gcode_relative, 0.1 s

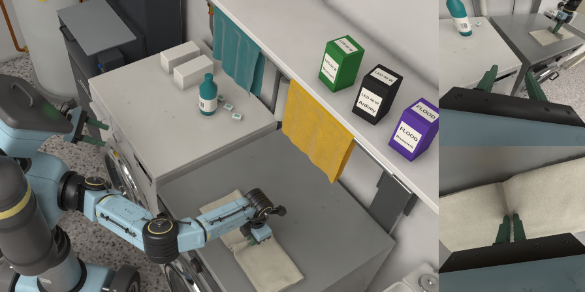R 60 -731 27, 0 0 -100, -72 -69 0, 8. L 270 -170 147, 17 -88 -45, -99 -15 -7, 58. Camera -727 -746 1422, 63 11 -77, 21 -98 3

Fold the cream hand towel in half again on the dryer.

T1 G91 G1 X-0.1 Y0.0 Z19.1 A-0.5 B0.8 C0.3 S4.6
